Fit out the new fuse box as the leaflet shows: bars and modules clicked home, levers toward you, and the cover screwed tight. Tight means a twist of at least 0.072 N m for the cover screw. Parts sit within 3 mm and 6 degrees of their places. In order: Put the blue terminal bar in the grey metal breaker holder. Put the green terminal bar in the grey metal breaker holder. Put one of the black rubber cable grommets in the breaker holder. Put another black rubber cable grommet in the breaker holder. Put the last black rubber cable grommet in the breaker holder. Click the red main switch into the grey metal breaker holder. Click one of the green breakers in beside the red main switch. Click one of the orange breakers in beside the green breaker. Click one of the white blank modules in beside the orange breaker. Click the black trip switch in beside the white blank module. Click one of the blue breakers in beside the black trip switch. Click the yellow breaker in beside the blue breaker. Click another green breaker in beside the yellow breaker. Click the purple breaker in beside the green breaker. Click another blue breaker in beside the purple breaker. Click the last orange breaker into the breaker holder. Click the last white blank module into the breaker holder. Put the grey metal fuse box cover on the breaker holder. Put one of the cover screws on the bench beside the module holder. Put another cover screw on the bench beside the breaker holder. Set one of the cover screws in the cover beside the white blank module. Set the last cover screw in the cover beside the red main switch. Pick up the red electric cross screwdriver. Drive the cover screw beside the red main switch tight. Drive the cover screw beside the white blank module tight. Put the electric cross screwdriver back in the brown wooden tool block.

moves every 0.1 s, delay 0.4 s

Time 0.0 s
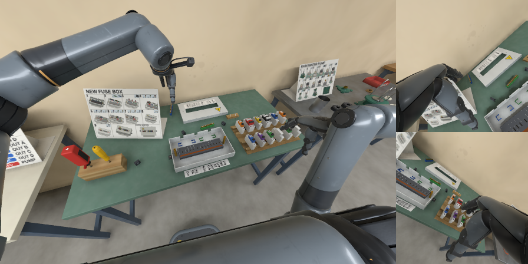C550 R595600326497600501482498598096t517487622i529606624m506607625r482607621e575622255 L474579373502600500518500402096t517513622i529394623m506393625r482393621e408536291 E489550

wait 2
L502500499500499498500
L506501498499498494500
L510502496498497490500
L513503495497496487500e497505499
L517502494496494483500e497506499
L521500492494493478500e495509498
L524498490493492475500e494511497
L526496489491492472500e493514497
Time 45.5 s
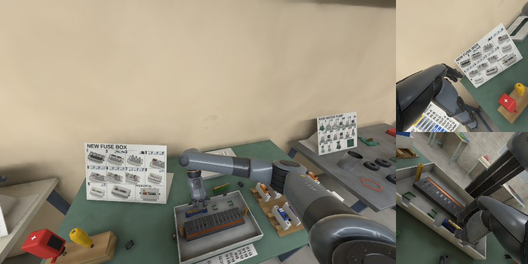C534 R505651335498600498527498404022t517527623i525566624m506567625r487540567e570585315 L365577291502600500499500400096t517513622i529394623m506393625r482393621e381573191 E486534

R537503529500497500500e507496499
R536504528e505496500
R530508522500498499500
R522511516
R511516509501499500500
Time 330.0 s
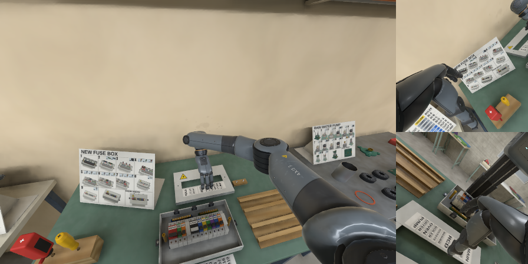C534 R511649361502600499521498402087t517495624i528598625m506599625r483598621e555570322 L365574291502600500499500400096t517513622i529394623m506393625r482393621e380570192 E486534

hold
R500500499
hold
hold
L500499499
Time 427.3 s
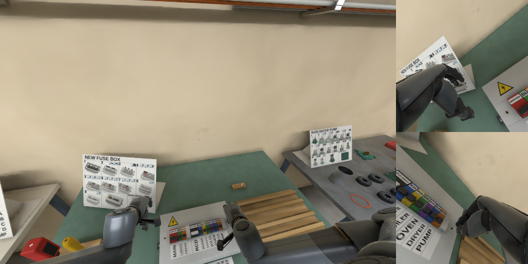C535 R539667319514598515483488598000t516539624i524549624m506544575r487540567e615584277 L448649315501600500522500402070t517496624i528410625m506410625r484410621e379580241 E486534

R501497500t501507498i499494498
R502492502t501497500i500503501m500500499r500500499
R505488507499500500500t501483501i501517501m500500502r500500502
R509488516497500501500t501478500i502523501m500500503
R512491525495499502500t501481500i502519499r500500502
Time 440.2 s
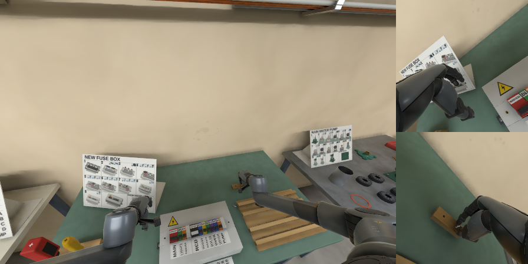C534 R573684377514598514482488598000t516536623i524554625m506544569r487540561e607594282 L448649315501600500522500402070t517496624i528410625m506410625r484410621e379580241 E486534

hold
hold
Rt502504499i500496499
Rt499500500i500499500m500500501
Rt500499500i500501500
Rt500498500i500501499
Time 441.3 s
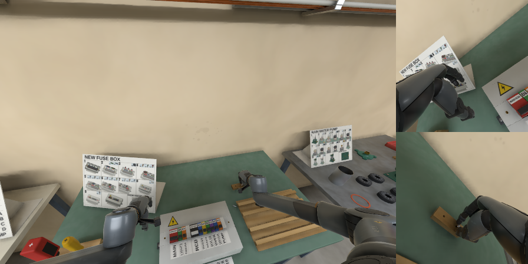C535 R573685377514598514482488598000t515533624i524556625m506544565r487541557e607594282 L448649315501600500522500402070t517496624i528410625m506410625r484410621e379580241 E486534

Ri500501500m500500505r500500505
Ri500499500m500500504r500500504
hold
Ri500499500r500500502
R500500500
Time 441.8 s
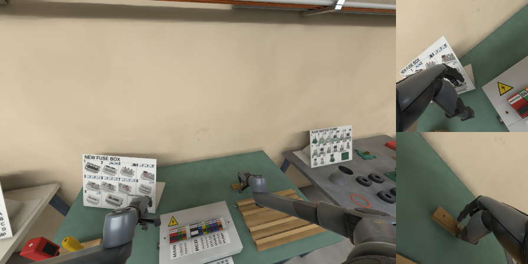C535 R573685377514598514482488598008t516530624i525564625m506544572r487540564e607594281 L448649315501600500522500402070t517496624i528410625m506410625r484410621e379580241 E486534

R500501500
hold
hold
R500500500
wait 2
Rt501505500i500495500
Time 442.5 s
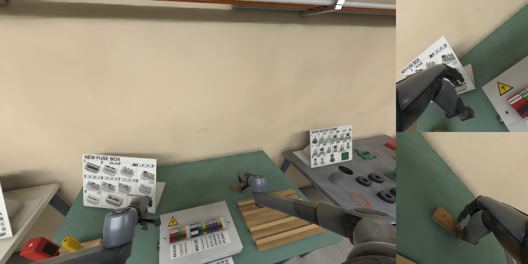C535 R573685377514598514482488598007t516530624i525563625m506544575r487540567e607595282 L448649315501600500522500402070t517496624i528410625m506410625r484410621e379580241 E486534

hold
Rt500505500i499494500
Rt500505500i500499500
Rt500502500i500496499
Rt501506498i500493497m500500499r500500498
Rt501508497i499490496m500500497r500500497
hold
Rm500500497r500500497
Rm500500497r500500497
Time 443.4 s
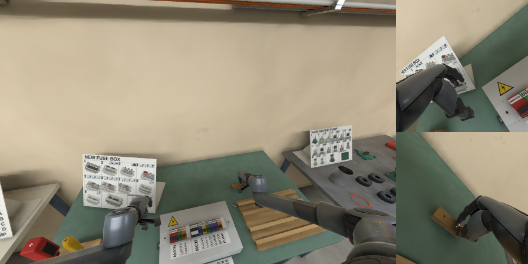C535 R573685377514598514482488598002t516533624i525560625m506544573r487540565e607595282 L448649315501600500522500402070t517496624i528410625m506410625r484410621e379580241 E486534

Rm500500497r500500497
hold
Rm500500497r500500497
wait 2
Rt501507498i499493498m500500498r500501498
Rt500496501i500506502m500499500r500500499
Rt500481503i502527503m500500504r500500502
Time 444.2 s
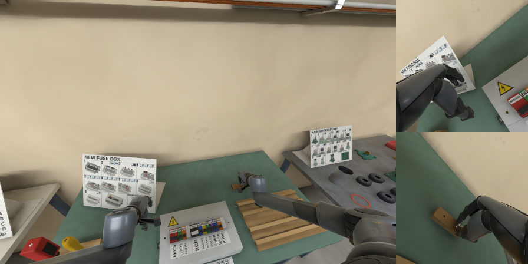C535 R573685377514598514483488598002t516533624i525560625m506544568r487540560e607595282 L448649315501600500522500402070t517496624i528410625m506410625r484410621e379580241 E486534

Rt499467502i503535501m500500506r500499506
Rt499465499i504536496m500500506r500500507
Rt501471496m500500505r500500506
Rt501482496i501514496
Rr500500502
hold
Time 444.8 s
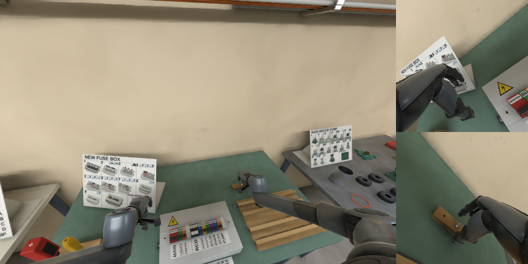C535 R573685377514598514482488598046t516505626i528591627m506543571r487540563e607595282 L448649315501600500522500402070t517496624i528410625m506410625r484410621e379580241 E486534

Rt500502501i500502500
Rt500511502i499496500
Rt500514501i499490500
Rt500512501i499488499
Ri499489494
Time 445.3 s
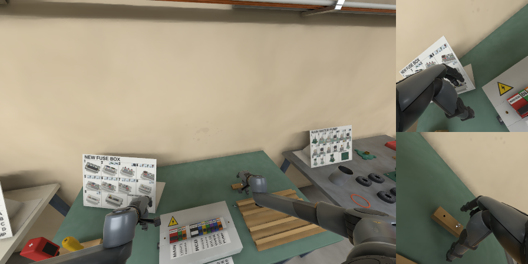C535 R573685377514598514482488598068t517488622i529602625m506543574r487540567e607595282 L448649315501600500522500402070t517496624i528410625m506410625r484410621e379580241 E486534

Ri499489487
Rt500501496i499489485
Rt500506492i499490490
Rt500511485i499490496
Rt500511486i499490499
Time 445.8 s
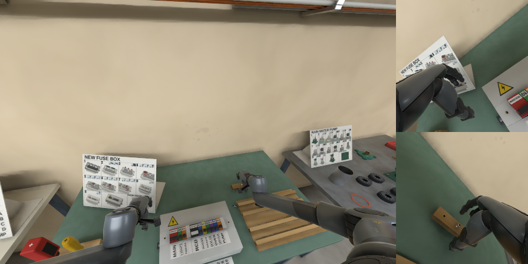C535 R573685377514598514482488598044t517503624i527583619m506543574r487540567e607595282 L448649315501600500522500402070t517496624i528410625m506410625r484410621e379580241 E486534

Rt500509491i499489500
Rt500510497i499495500
Rt500510499i499496500
Rt500511500
Rt501498499i500497499r500500499
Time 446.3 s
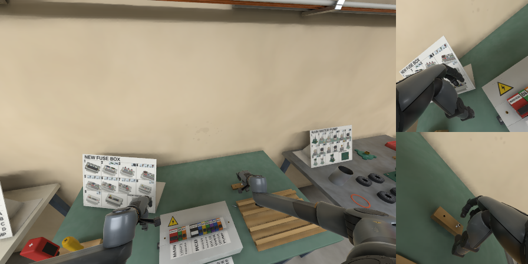C535 R573685377514598514482488598022t517516609i526567609m506543574r487540567e607595282 L448649315501600500522500402070t517496624i528410625m506410625r484410621e379580241 E486534

Rt500498500i500499500r500501500
Rt500501500r500500501
Rt500503500i500501500r500500501
Rt500505500
Rt500501499i500499499r500500499
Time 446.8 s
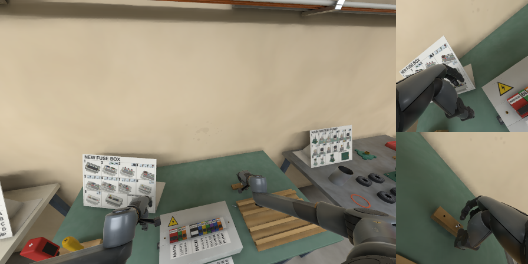C535 R573685377514598514482488598013t518524608i525562609m506543574r487540566e607595282 L448649315501600500522500402070t517496624i528410625m506410625r484410621e379580241 E486534

Rt500503499i500496499m500500498r500500497
Rt500500499i500499500m500501500r500500499
Rt500503499i500499499m500500499r500500499
Rt500501501i500503501m500500502r500500502
Rm500500501
Rr500500501
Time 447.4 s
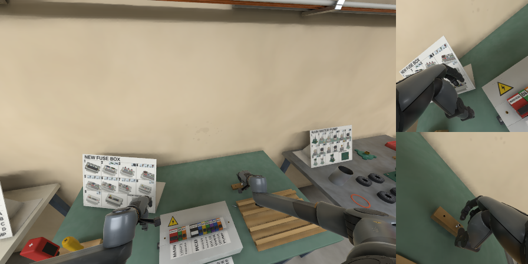C535 R573685377514598514482488598007t517529607i525561608m506543574r487540565e607595282 L448649315501600500522500402070t517496624i528410625m506410625r484410621e379580241 E486534

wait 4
R500501500
R501503500
R501504501
R501505501
R501504501
R501504500
